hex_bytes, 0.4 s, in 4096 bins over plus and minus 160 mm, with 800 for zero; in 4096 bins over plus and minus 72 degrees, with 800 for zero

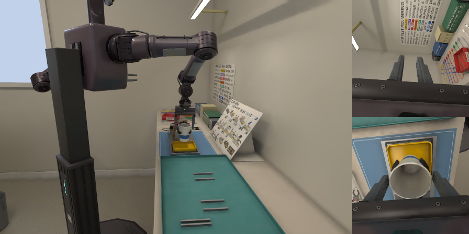R 56 342 1065, 0 100 0, -100 0 -8, 86. L -292 91 1432, 89 -1 46, 0 100 0, 24. Base. Camera 1349, 0 26 97, 100 -2 0

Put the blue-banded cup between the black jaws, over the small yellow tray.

8007FE6F580080080036B800800800800800800C89800800800
